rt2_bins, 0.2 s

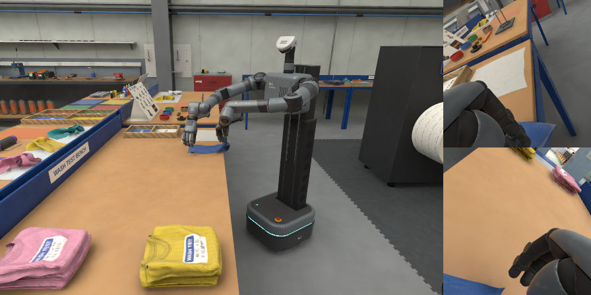R 711 -98 64, 0 0 -100, 74 67 0, 35, tips 17 21 124, 26 72 125, 6 73 124, -15 73 121. L 526 -24 75, -15 -6 -99, 18 98 -9, 0, tips 13 -44 122, 24 -48 124, 6 -51 127, -13 -48 121. Base. Camera 1421 1278 606, -52 -78 -35, -83 55 1

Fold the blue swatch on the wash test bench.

0 131 135 122 128 127 105 163 128 128 128 128 128 128 128 128 128 128 128 128 128 128 128 128 128 128 255 128 128 128 128 128 128 128 128 128 128 128 128 128 128 128
